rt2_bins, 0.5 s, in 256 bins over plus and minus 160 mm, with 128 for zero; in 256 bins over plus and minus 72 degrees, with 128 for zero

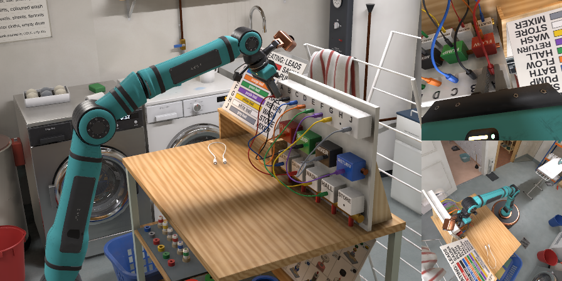R 845 -156 342, 49 -8 -87, 17 99 0, 13. Camera -379 -1627 932, 50 78 -37, 83 -56 -4

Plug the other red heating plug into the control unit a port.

0 131 128 128 128 128 128 255
